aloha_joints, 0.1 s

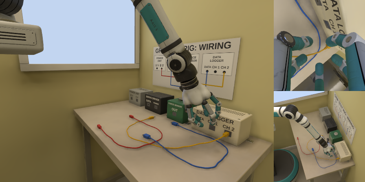R joints 36 66 81 42 5 7, 646 -411 100, 43 -25 -87, 4 -96 29, 49, tips 0 -33 146, 31 -10 146, 19 26 146, -19 26 146, -32 -10 146. Torso joints 862. Camera 100 -670 315, 61 77 -20, 79 -62 1
[0.632, 1.148, 1.418, 0.737, 0.081, 0.117, 0.31, 0.000, -0.033, 0.146, 0.031, -0.010, 0.146, 0.019, 0.026, 0.146, -0.019, 0.026, 0.146, -0.032, -0.010, 0.146, 0.862]

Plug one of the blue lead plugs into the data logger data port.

[0.613, 1.135, 1.453, 0.805, 0.031, 0.001, 0.31, 0.000, -0.032, 0.147, 0.031, -0.010, 0.146, 0.020, 0.027, 0.147, -0.019, 0.026, 0.146, -0.032, -0.010, 0.146, 0.862]
